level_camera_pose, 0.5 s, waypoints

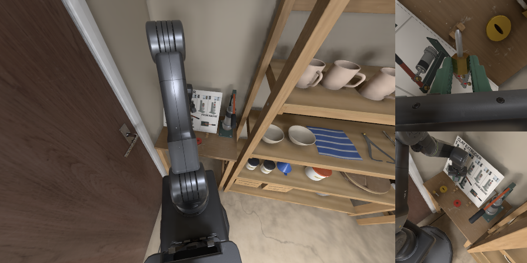R -81 656 639, -8 100 -4, -77 -9 -63, 23. Camera 794, 0 78 63, 100 0 0
R480664410492600496423491437023

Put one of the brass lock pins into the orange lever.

R519638422498600497457496410000
